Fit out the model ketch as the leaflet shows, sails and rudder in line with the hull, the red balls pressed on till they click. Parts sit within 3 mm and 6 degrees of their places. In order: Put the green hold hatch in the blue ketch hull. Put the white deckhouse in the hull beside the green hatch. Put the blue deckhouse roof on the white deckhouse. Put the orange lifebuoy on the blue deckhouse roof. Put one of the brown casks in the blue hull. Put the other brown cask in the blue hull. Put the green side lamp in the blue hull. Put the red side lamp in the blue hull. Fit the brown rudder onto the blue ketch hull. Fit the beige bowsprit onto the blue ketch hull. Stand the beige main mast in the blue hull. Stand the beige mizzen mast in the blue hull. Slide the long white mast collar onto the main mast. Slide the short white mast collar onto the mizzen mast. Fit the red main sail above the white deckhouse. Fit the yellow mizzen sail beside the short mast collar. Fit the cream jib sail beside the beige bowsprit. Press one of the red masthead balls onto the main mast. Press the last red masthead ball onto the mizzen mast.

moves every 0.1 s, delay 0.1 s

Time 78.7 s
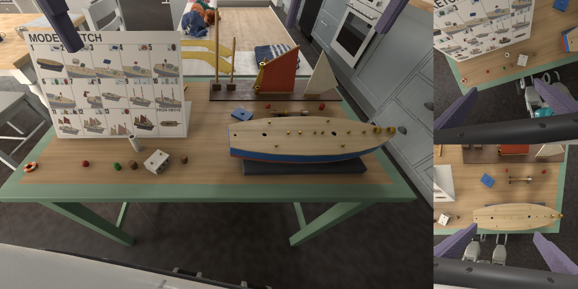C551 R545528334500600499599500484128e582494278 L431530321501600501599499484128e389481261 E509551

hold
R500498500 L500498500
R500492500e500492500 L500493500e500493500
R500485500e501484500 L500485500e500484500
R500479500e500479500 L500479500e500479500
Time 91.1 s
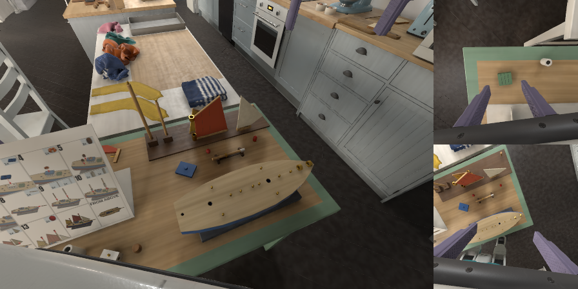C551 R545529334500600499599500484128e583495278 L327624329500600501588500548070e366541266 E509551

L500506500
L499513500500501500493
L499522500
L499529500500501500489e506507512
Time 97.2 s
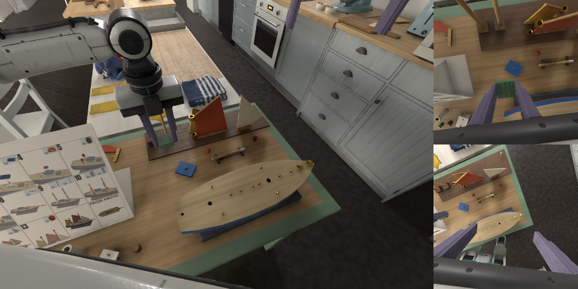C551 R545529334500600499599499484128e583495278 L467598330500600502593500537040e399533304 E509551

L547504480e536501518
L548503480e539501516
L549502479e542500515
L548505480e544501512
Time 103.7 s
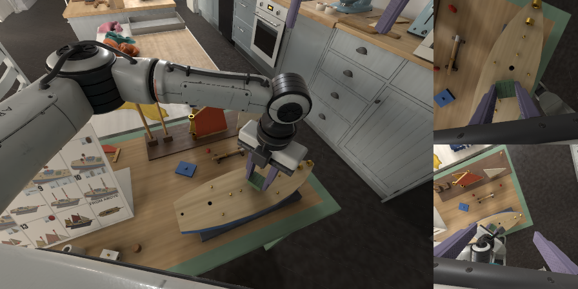C551 R545528334500600499599500484128e582495278 L526612309501600500572499431040e450539313 E509551

L500500500500516500500
L500500501500517500500
L499500500500516500500
L499500500501515500500
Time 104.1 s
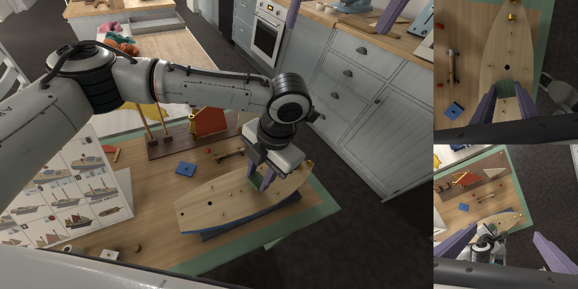C551 R545528334500600499599500484128e582495278 L526612309501600500553499415040e450539313 E509551

L500500500501513500500
L500500500500510500500
L500500500500507500500
hold
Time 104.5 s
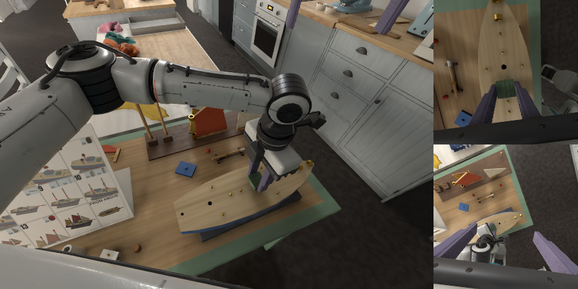C551 R545528334500600499599500484128e582495278 L526612309501600500539500408040e450539313 E509551

L500500500500501500500
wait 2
L500501499
L501502499
L502504500
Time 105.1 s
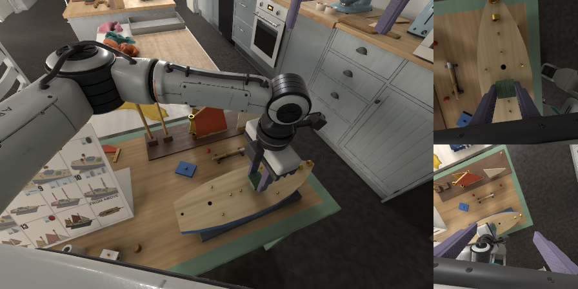C551 R545528334500600499599500484128e582495278 L526612309501600500538500407040e450539313 E509551

L502505500
L501506500
L500505500
L500504500
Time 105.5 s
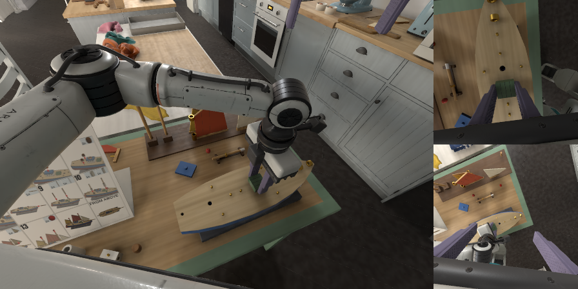C551 R545528334500600499599500484128e582495278 L526615309501600500538500407040e451541313 E509551

L500502500499500500500
hold
L500501499
hold
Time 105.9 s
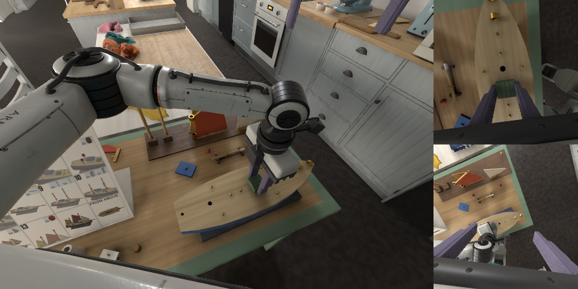C551 R545528334500600499599500484128e582495278 L526615309501600500538499407040e451541313 E509551

hold
L500501500
L500502500
L500503500
L500503500
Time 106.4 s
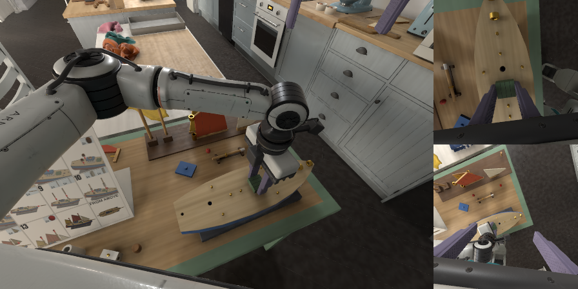C551 R545528334500600499599500484128e582495278 L526616309501600499538499407040e451541313 E509551

L500503500
L500503500
L500503500
hold
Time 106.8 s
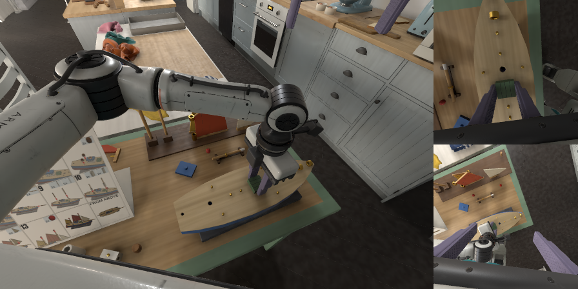C551 R545528334500600499599500484128e582495278 L526617309501600500538499407040e451542313 E509551

hold
L500503500500500500516
hold
hold
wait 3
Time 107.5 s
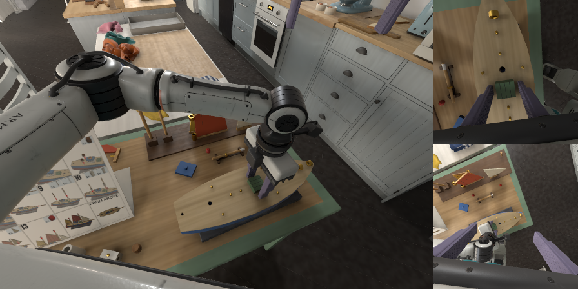C551 R545528334500600499599500484128e582495278 L526618309501600500538499407056e451542313 E509551

hold
hold
L501492500
L500483500e500487500
L496476500500499500500
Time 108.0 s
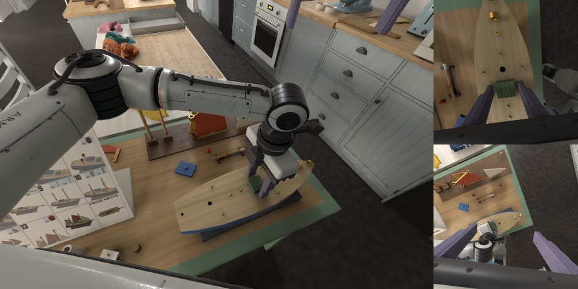C551 R545529334500600499599500484128e582495278 L526615309501600500538499407056e451540313 E509551

L489474502500497500504
L479481504500493500500
L471489506500490500508
L466494508500488500500
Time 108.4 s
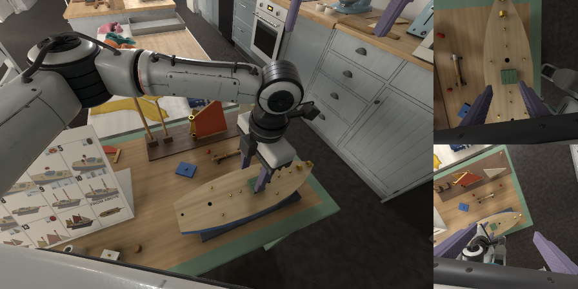C551 R545529334500600499599500484128e583495278 L518607311502600500546499411064e442536314 E509551

L463496509500488501503
L462497508499488501500
L462497508499488500504e462495496
L461496508500488500500
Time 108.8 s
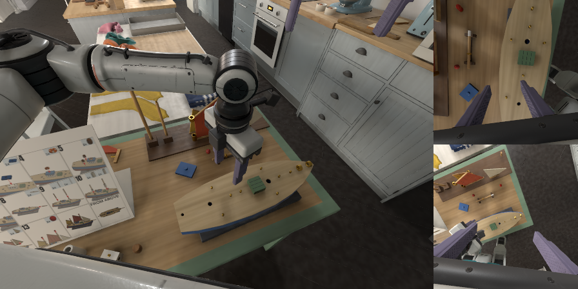C551 R545529334500600499599500484128e583495278 L501605314502600500562499422071e425535313 E509551

L463495508500488501504
L472496506500491501500
L483498504500495500500
L492499502500498500500
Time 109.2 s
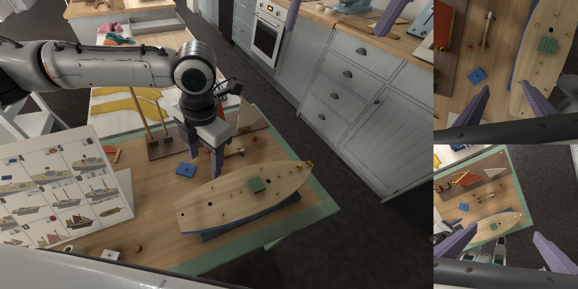C551 R545529334500600499599500484128e583495278 L489603317502600501572499431075e413534310 E509551

hold
hold
hold
hold
